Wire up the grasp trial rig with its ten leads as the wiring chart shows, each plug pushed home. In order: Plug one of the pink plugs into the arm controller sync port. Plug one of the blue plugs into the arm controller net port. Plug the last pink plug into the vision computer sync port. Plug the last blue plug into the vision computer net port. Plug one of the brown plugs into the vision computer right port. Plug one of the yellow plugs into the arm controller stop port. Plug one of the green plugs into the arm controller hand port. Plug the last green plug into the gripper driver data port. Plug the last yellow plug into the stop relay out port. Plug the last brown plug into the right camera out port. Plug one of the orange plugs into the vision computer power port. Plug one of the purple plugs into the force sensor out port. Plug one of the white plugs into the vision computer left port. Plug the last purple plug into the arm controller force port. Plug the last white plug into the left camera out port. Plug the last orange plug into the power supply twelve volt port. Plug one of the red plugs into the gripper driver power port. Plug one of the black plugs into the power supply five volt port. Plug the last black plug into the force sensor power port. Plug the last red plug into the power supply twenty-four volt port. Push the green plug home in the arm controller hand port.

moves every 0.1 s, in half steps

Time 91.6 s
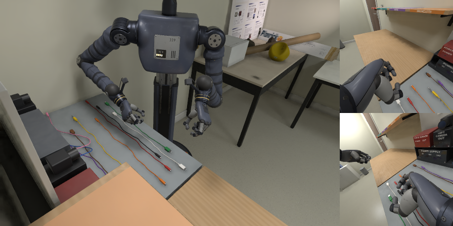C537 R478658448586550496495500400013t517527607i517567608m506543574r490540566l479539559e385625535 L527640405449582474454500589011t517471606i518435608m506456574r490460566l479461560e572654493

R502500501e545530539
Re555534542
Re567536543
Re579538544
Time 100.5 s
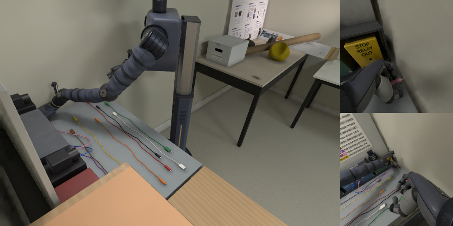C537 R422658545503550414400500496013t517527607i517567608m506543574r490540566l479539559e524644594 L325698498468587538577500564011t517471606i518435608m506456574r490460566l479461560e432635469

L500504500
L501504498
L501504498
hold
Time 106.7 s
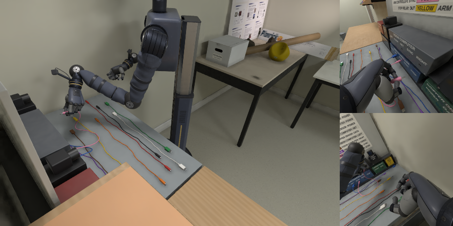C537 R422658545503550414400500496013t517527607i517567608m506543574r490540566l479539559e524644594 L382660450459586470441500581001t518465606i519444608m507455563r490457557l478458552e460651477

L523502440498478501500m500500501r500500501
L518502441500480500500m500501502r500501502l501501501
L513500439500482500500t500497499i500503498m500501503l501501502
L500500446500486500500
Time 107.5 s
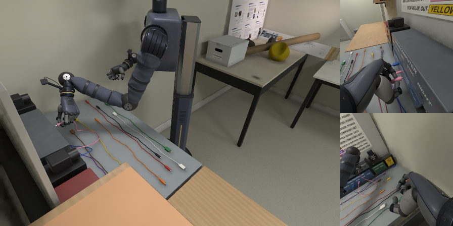C537 R422658545503550414400500496013t517527607i517567608m506543574r490540566l479539559e524644594 L383660431464586463429500570001t518466607i518444608m507456566r490458559l479459553e456650472

L497500497
hold
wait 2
L498500499501500498500
L497498497503500497500
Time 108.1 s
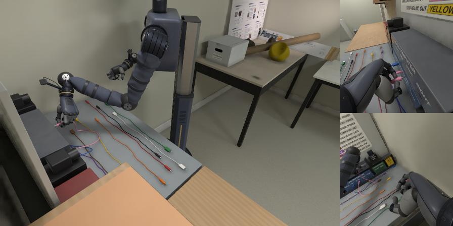C537 R422658545503550414400500496013t517527607i517567608m506543574r490540566l479539559e524644594 L382660431465586464429500570001t518466607i518444608m507456566r490458559l479459553e455649471

L497498495505500495500
L496498493508500494500
L496498493508500492500e482492503
L496498493508500492500
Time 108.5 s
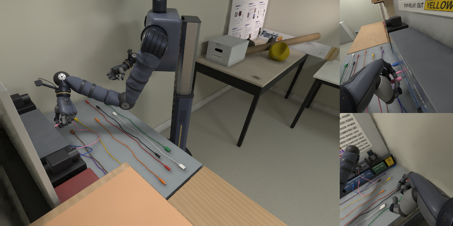C537 R422658545503550414400500496013t517527607i517567608m506543574r490540566l479539559e524644594 L382660429469590469429500570001t518466607i518444608m507456566r490458559l479459553e452648471

L497498495506502493500e485492508
L500498494504500495500
hold
hold
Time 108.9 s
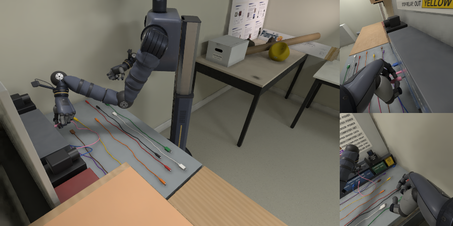C537 R422658545503550414400500496013t517527607i517567608m506543574r490540566l479539559e524644594 L381660429472591471429500570001t518466607i518444608m507456566r490458559l479459553e450647472

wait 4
L499498498
L497498497
L496500499
L496502499
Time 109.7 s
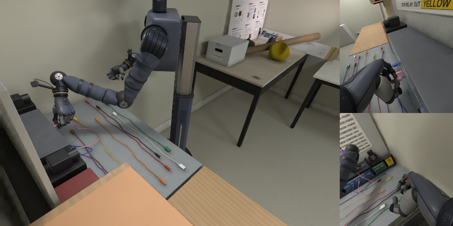C537 R422658545503550414400500496013t517527607i517567608m506543574r490540566l479539559e524644594 L381660428472591471429500570001t518466607i518444608m507456566r490458559l479459553e450647472

L497500497
L497500497
L497500497
L497500497
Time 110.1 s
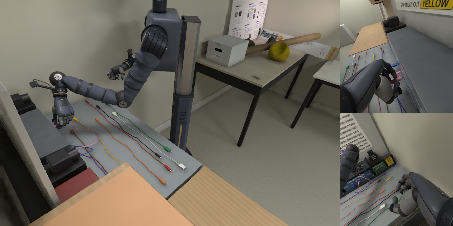C537 R422658545503550414400500496013t517527607i517567608m506543574r490540566l479539559e524644594 L380660428472591471429500570001t518466606i519444608m507456566r490458559l479459553e449646472

L497500497
L497500495
L497500495t500496498i501504498
L495500495r500500499
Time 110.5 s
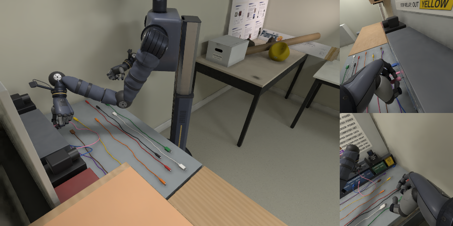C537 R422658545503550414400500496013t517527607i517567608m506543574r490540566l479539559e524644594 L380660427472591471429500570001t518466606i519444608m507456566r490458559l479459553e449646471

Lt501495498i501505498m500499499r500500498l500499499
L495500496t501495498i501506497m500499498l500499498
L495502496t501494497m500499497r500499498
Li501507496
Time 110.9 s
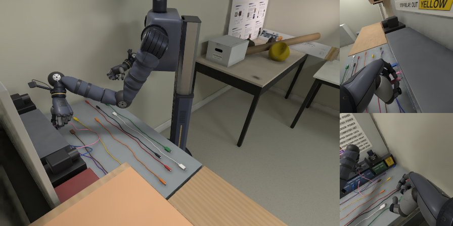C537 R422658545503550414400500496013t517527607i517567608m506543574r490540566l479539559e524644594 L379660427472591471429500570001t517465606i519444608m507455564r490458557l478458552e448646471

L500500500l500500499
Lt502494497r499500499
hold
hold
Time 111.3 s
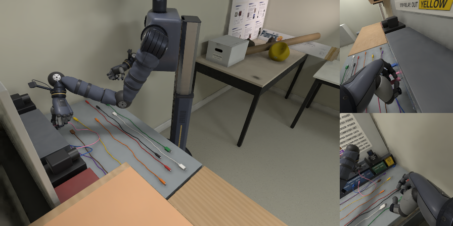C537 R422658545503550414400500496013t517527607i517567608m506543574r490540566l479539559e524644594 L379660427472591471429500570001t517465606i518444608m507455563r490457556l478458551e448646471

hold
L500500500
hold
L499500498i501506497
L497500497e499500487
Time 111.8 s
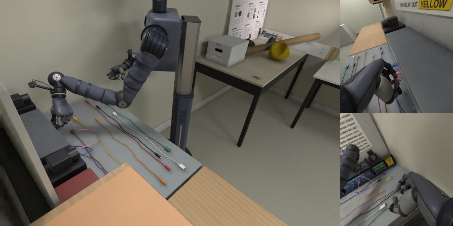C537 R422658545503550414400500496013t517527607i517567608m506543574r490540566l479539559e524644594 L379660427472591471429500570001t517465606i519444608m507455563r489457556l478458551e448646471

hold
L495500495t502492496i502508495
Lt502491496i502509495
L495500495t502490495i502510494
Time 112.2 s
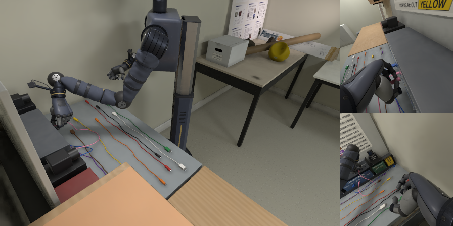C537 R422658545503550414400500496013t517527607i517567608m506543574r490540566l479539559e524644594 L379660426472592471429500570001t518465606i519444608m507455563r489457556l478458551e448646470

L495500495t502489494i502511493
L493500494t502488493i502512492
L491500494t502488494
Li501513492
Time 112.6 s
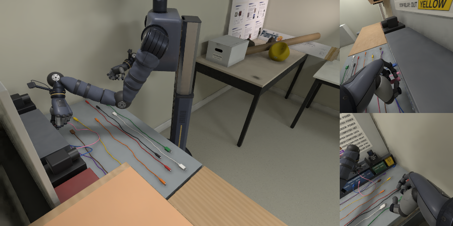C537 R423658545503550414400500496013t517527607i517567608m506543574r490540566l479539559e524644594 L379660426472592471429500570001t517465606i520444608m507455563r489457556l478458551e448646469

L491500494
L491500494
L491500494
hold
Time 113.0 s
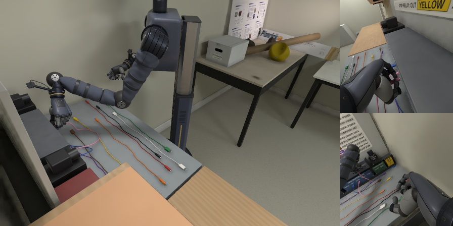C537 R423658545503550414400500496013t517527607i517567608m506543574r490540566l479539559e524644594 L378660426472592471429500570001t517465606i519444608m507455563r489457556l478458551e447645469

L491500494
L492500492
L492500492
L490500491
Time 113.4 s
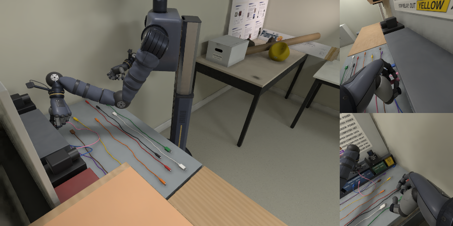C537 R423658545503550413400500496013t517527607i517567608m506543574r490540566l479539559e524644594 L378659425472591471429500570001t516465606i518444608m507455563r489457556l478458551e447645469

L490502491
hold
hold
hold
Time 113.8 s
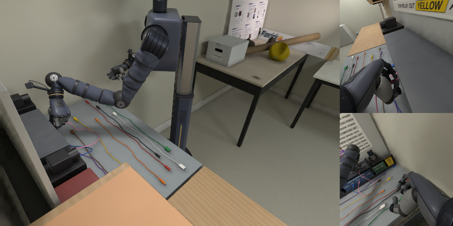C537 R423658545503550414400500496013t517527607i517567608m506543574r490540566l479539559e524644594 L377660425472591471429500570001t516465606i518444608m507455563r489457556l478458551e446645469

L496500499t502494497i501507496
L498500499t500500501i500501500
L498502499t500502500i500499500
Lt500503500i500497500
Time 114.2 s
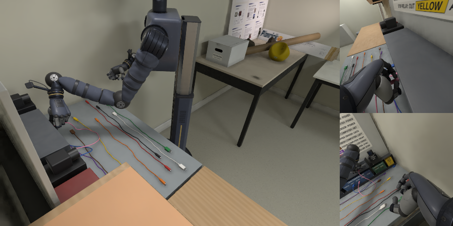C537 R422658545503550414400500496013t517527607i517567608m506543574r490540566l479539559e524644594 L377659425472591471429500570002t516466606i518443608m507455563r489457556l478458551e447645469

Lt500504500i500496500
hold
L502500501t500501500i499497500m500500501
L505500504i499497500m500501505r500502503l500501501
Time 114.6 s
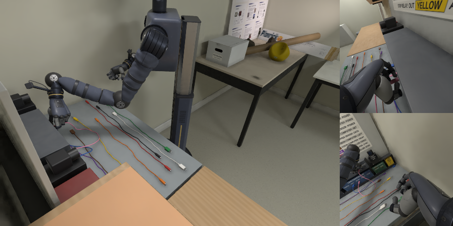C537 R422658545503550414400500496013t517527607i517567608m506543574r490540566l479539559e524644594 L377660425472591471429500570007t516469606i518439608m507455564r489457556l478458551e447645469

L509500506t501500500m500502507r500502506l501502505
L508500508m500502508r500501505l500501504
L506500508i500500499m500500506r500500503l500501503
Lr500500502l501502503
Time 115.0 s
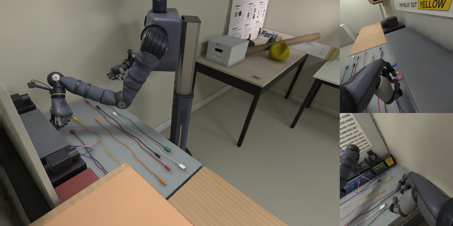C537 R422658545503550414400500496013t517527607i517567608m506543574r490540566l479539559e524644594 L379660426472591471429500570007t517469606i518437608m507457573r490459562l478460555e448646470

Ll501501503
Lm500500501r500500502
Lr500500502
Lr500500502l500500502
hold
Lt500496500i500504500r500501502
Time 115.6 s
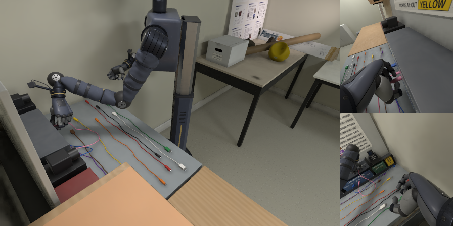C537 R422658545503550414400500496013t517527607i517567608m506543574r490540566l479539559e524644594 L379660426472591471429500570007t517469606i518437608m507457574r490459565l479461559e448646470

Lt500495500
Li500505500
Li500505500
Lt500503500i500505500
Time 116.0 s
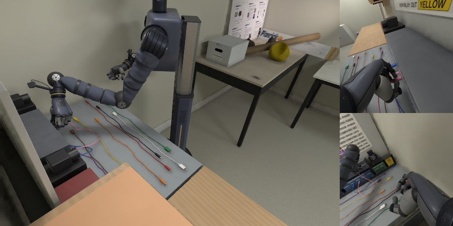C537 R422658545503550414400500496013t517527607i517567608m506543574r490540566l479539559e524644594 L379660426472591471429500570001t517465606i518442608m507457574r490460566l479461560e448646470

Lt500501499i500502499r500500499
Lt501495497i501505496m500500498r500499498l501499498
Lt501489495i502509494m500500497r500500497
Lt501489495i502509494m500500497r500500497l501500497
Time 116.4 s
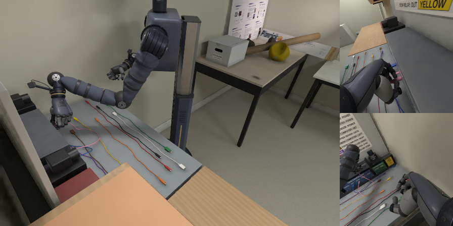C537 R422658545503550414400500496013t517527607i517567608m506543574r490540566l479539559e524644594 L379660426472591471429500570000t518465606i519443607m507456571r490460564l479461558e448646470

Lt501488495i502511494m500500497r500500497l501500497
Li502512494m500500497r500500497
Lm500500497r500500497l500500498
L500500500t501493496i501509495m500500497r500500497l500500498
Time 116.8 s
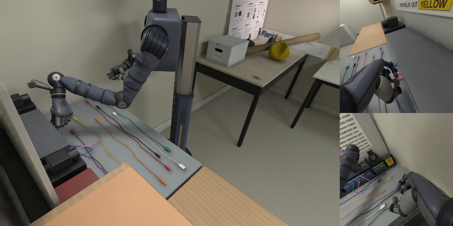C537 R422658545503550414400500496013t517527607i517567608m506543574r490540566l479539559e524644594 L379660426472591471429500570000t518464606i522443609m507456568r490460561l479461555e448646470

Lt501492495i499511493m500500497l500500498
Lt501490494i499512492m500500497r500499497l500499498
Li502511493m500500497l500499498
Lm500499498
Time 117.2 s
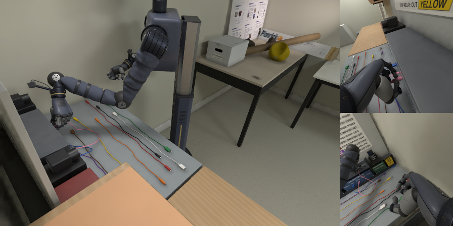C537 R422658545503550414400500496013t517527607i517567608m506543574r490540566l479539559e524644594 L379660426472591471429500570000t518465606i520443608m507456564r490459558l479460552e448646470

Lt501489494i501512492m500499498r500499499l500499499
Lt501488494i501513492m500499499r500499499
Lt502487493i501513491l500499499
L496500499r500499499
hold
